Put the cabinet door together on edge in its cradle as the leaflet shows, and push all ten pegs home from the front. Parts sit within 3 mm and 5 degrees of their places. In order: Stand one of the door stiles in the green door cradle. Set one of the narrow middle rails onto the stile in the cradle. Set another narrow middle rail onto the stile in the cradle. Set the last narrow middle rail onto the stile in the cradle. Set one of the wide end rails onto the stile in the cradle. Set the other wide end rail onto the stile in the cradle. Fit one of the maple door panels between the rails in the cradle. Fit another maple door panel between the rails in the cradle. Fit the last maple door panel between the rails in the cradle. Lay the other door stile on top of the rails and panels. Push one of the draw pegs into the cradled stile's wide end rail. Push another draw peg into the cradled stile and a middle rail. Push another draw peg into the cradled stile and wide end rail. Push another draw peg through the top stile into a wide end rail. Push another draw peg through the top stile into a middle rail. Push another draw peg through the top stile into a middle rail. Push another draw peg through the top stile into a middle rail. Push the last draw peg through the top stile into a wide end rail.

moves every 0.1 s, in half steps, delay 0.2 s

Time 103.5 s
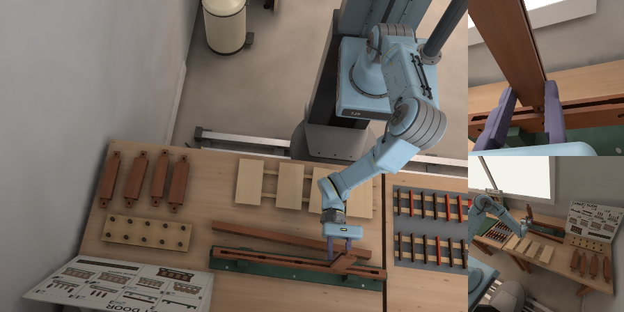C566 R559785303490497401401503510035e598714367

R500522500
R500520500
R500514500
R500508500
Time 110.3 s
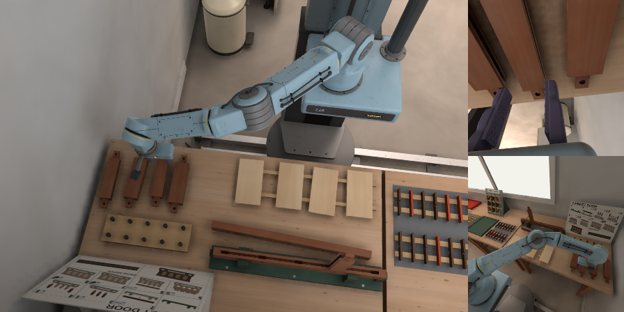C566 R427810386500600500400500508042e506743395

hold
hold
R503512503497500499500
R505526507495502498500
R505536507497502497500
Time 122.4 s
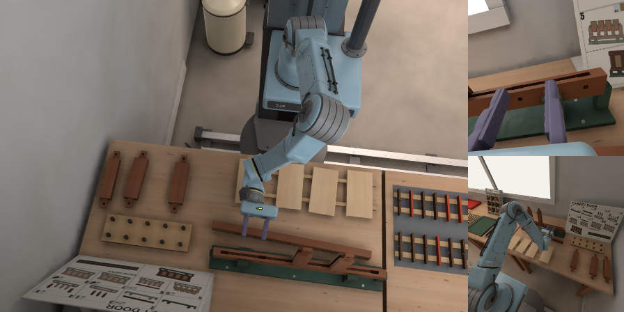C566 R498789320483498401401500517044e543718374

hold
hold
hold
R500500500
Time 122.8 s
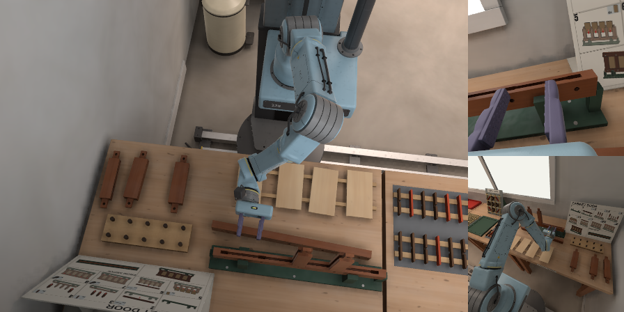C566 R498789321483498401401500517045e543718374

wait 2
R479502512508500499503
R456506525518500497500
R433508538526500495500
R422510544532498494495
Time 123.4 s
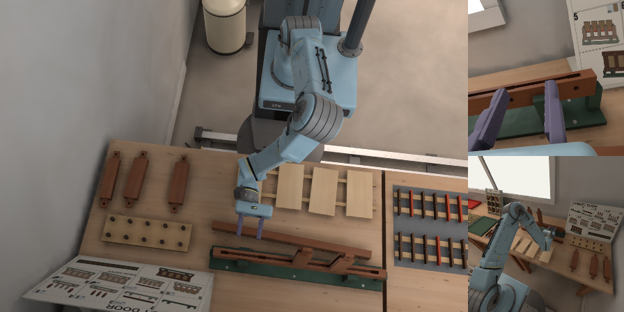C566 R495789322483503401401499517047e539715375

R412510550537498495500e441466524
R407512554538498494500
R411512553538500494500
R407510554538500494500
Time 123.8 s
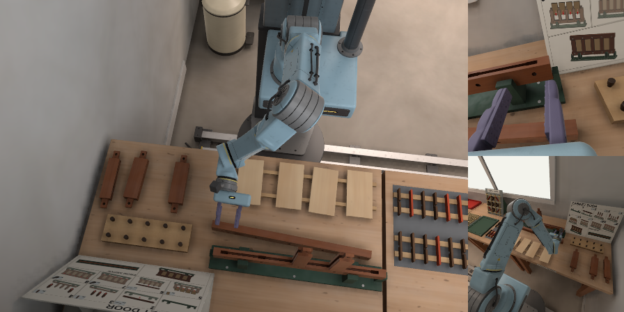C566 R477791332485527405401499515043e526708380

R408510556538498494500
R410510555537498495500e451490523
R408510556537500495500e453500518
R410510555538500494500e454506515
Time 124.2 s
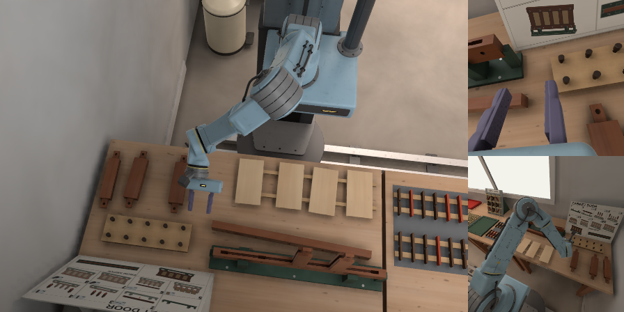C566 R457794343487553416401498514043e514704385

R408508556538500494500e452512514
R408508556538500494500e451520512
R410510555538500494500e450530508
R410510555538498494500e447538507
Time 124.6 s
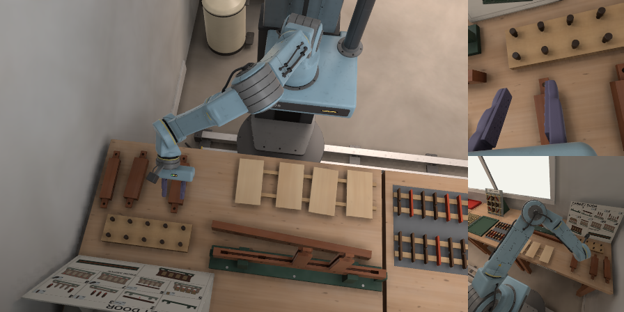C566 R437796355490574434401498513043e503707388

R410508557537498495500e445546508
R408506558537500495500e440554510
R410508557537500495500e437560513
R412508556537498495500
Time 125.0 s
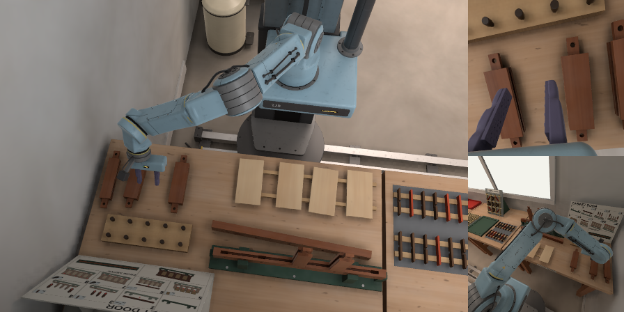C566 R417798367494590457401498511043e491717390

R415508553535498496500
R418506550533498496500
R428520546530500495500
R436540541526500497500
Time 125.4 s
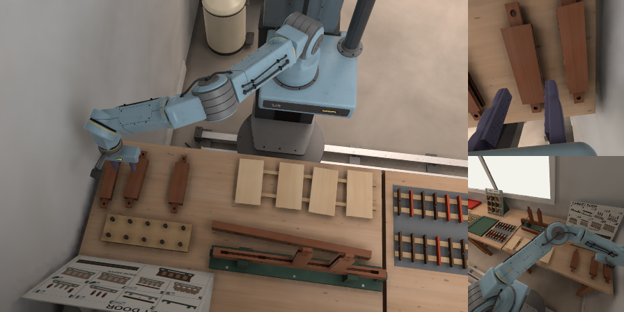C566 R398799378498598483400499510043e475731396

R457550527518498497500
R479544512
R496504500502500499500
hold
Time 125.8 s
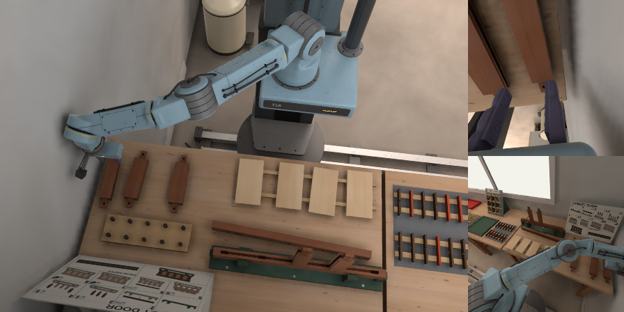C566 R388804384499600497400500509043e467740402

R496502500500500500500
R497502499
hold
R502502499
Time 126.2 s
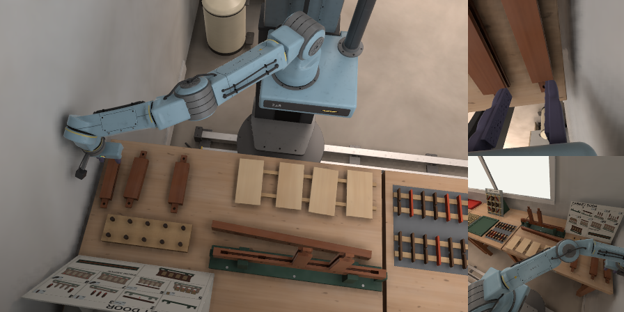C566 R388804385500600498400500509043e467741402

R507502497
R516502496
R516498496
hold
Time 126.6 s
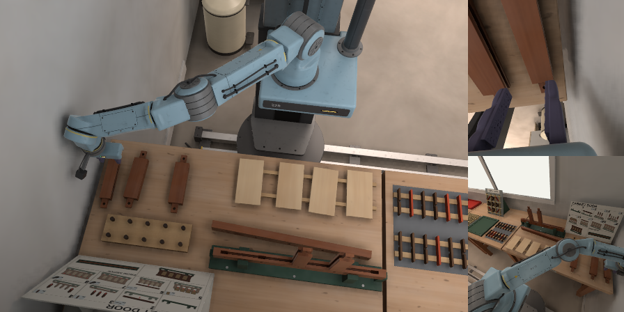C566 R389804384500600498400500510043e469739400

hold
hold
hold
R496506501502500506505
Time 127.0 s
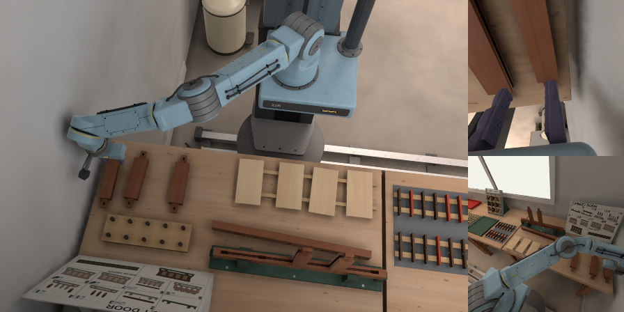C566 R391804384500600498400500509043e470738400

R493514505502500512500
R493518505503500514500
R491518505503502514497
R491518505504500516500
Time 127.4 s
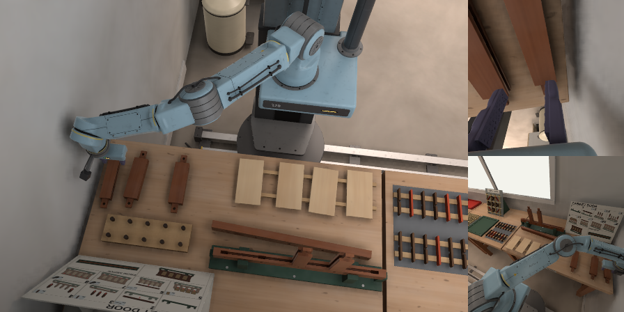C566 R390807385493600499401493509048e472739397

R491516505504500516500
R493514505502500512500
R493512503504500509500
hold
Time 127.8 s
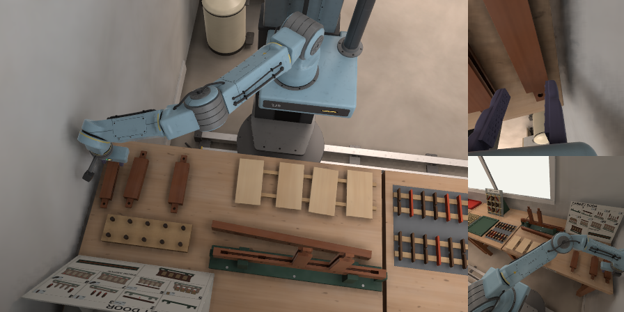C566 R388810386483598501402483510045e475740394

hold
hold
hold
R498516501
R497530503498502501500
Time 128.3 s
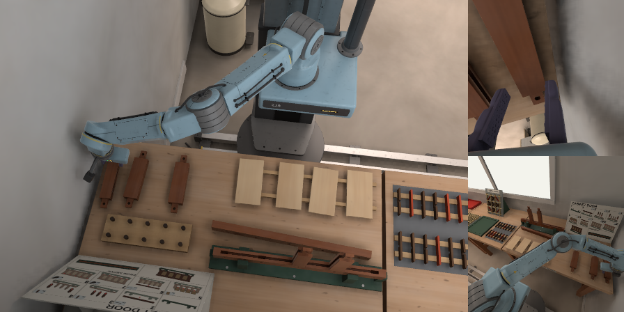C566 R387811386480598502402480510045e476741393

R495534504
R494524502
R498516501
R502508499
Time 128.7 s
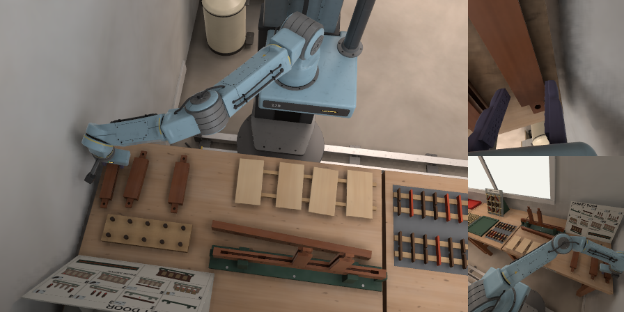C566 R386817386480598502403480511045e474745394

hold
hold
R500500500500500500492
hold
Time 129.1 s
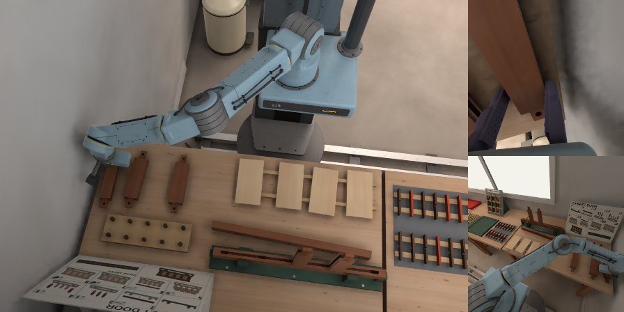C566 R387818386480598502403480511045e474745394

hold
hold
hold
R506502500500500496500
R513504500499500492500
